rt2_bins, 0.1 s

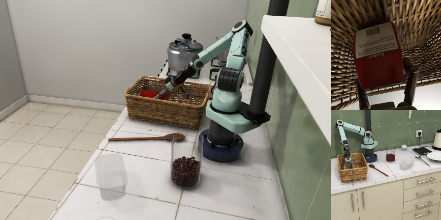R 22 -402 76, 44 -55 -71, 78 62 0, 64. Camera 695 599 634, -52 -72 -47, -82 57 3

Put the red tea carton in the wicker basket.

0 128 128 127 128 128 128 105
